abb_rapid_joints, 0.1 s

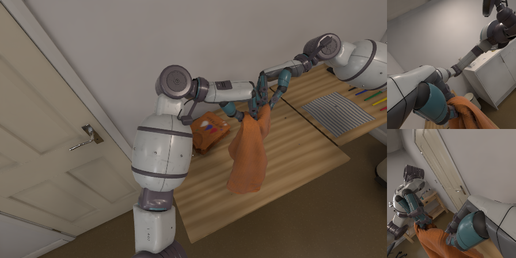R joints 95 31 -58 95 117 -59 30, 659 114 1248, -62 61 -49, 70 71 0, 0, tips 20 48 154, 31 63 155, 6 61 153. L joints 90 53 -39 98 133 -88 -49, 612 204 1283, -8 -41 -91, 18 89 -42, 0, tips 24 -43 154, 30 -63 155, 10 -59 154. Torso joints 480. Base. Camera 264 429 1734, 64 -9 -77, -32 -93 -16
T_ROB_R: MoveAbsJ [95.4,31.5,-58.4,95.3,117.5,-58.7,30.0], vmax, fine, tool0;
T_ROB_R: g_MoveTo 0.0;
T_ROB_R: Set_thumb [19.7,47.9,154.0];
T_ROB_R: Set_index [30.8,62.9,155.0];
T_ROB_R: Set_middle [6.4,60.6,153.0];
T_ROB_L: MoveAbsJ [90.4,53.3,-38.6,98.3,133.2,-87.7,-49.2], vmax, fine, tool0;
T_ROB_L: g_MoveTo 0.0;
T_ROB_L: Set_thumb [24.1,-43.1,154.3];
T_ROB_L: Set_index [30.4,-62.8,155.0];
T_ROB_L: Set_middle [10.4,-59.0,153.9];
Set_torso [479.9];
Set_base [0.0,0.0,0.0];

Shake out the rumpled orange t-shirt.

T_ROB_R: MoveAbsJ [96.0,32.0,-58.5,95.9,116.3,-57.9,31.3], vmax, fine, tool0;
T_ROB_R: Set_thumb [26.5,88.2,135.3];
T_ROB_R: Set_index [27.9,36.3,142.2];
T_ROB_R: Set_middle [7.1,51.2,148.5];
T_ROB_L: MoveAbsJ [90.5,53.5,-38.5,98.3,133.1,-87.6,-48.8], vmax, fine, tool0;
T_ROB_L: Set_thumb [26.3,-83.7,136.0];
T_ROB_L: Set_index [27.7,-35.3,142.2];
T_ROB_L: Set_middle [7.4,-48.5,147.9];
Set_base [-0.1,0.0,0.0];
